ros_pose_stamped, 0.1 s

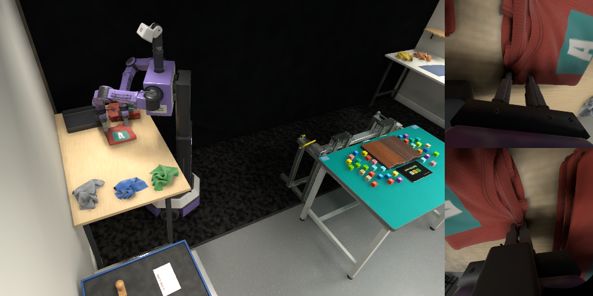R 328 -55 820, -5 16 -99, 36 -92 -16, 8. L 462 25 824, -16 33 -93, -42 83 36, 30. Base. Camera -215 1806 2219, -8 -75 -65, -100 4 8
right_pose: {position: {x: 0.3276, y: -0.0552, z: 0.8199}, orientation: {x: -0.979, y: -0.185, z: 0.011, w: 0.081}}
right_gripper: {position: 0.0083}
left_pose: {position: {x: 0.4617, y: 0.0252, z: 0.8242}, orientation: {x: 0.226, y: -0.957, z: -0.180, w: 0.039}}
left_gripper: {position: 0.0301}
base: {forward: 0.0000, left: 0.0000, turn_left: 0.000}

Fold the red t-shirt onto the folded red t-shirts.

right_pose: {position: {x: 0.3279, y: -0.0556, z: 0.8169}, orientation: {x: -0.980, y: -0.184, z: 0.014, w: 0.078}}
right_gripper: {position: 0.0049}
left_pose: {position: {x: 0.4602, y: 0.0301, z: 0.8191}, orientation: {x: 0.226, y: -0.956, z: -0.185, w: 0.039}}
left_gripper: {position: 0.0303}
